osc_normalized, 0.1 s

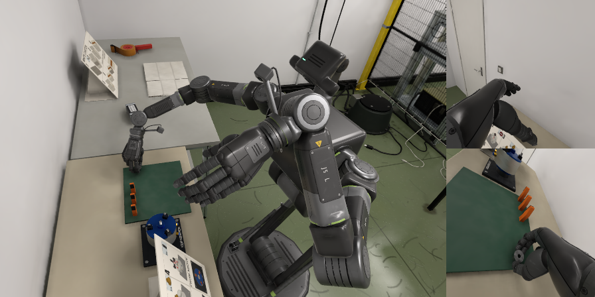R 504 -438 825, 0 0 -100, 62 79 0, 23, tips 15 28 124, 24 66 125, 7 66 125, -10 40 64, -21 39 58. L 498 187 1420, 60 -48 -64, -73 -66 -20, 96, tips 15 12 123, 21 -106 124, 4 -106 125, -13 -107 122, -28 -104 102. Base. Camera 653 534 1818, -38 -63 -67, -89 46 7

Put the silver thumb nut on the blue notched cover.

[0.000, 0.000, 0.000, 0.000, 0.000, 0.000, 0.84, 0.000, 0.000, 0.000, 0.000, 0.000, 0.000, 0.000, 0.000, 0.000, 0.001, 0.000, -0.014, 0.003, 0.000, -0.014, 0.000, 0.000, 0.000, 0.000, 0.000, 0.000, -1.00, 0.000, 0.000, 0.000, 0.000, 0.000, 0.000, 0.000, 0.000, 0.000, 0.000, 0.000, 0.000, 0.000, 0.000, 0.000, 0.000, 0.000, 0.000]
